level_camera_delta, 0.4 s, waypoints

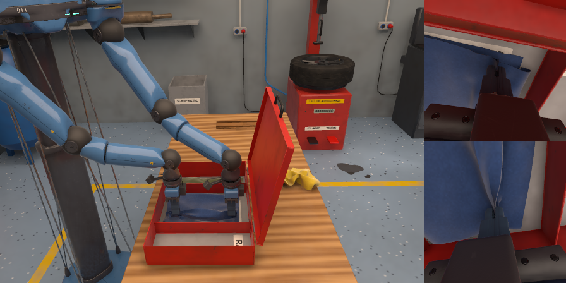R -172 793 987, 0 100 -1, -3 -1 -100, 3. L 40 795 972, 0 100 -1, -3 -1 -100, 4. Base. Camera 834, -2 45 89, 100 4 0

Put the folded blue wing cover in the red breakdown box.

R501478503495500498497 L500479505491499497496 B500500500
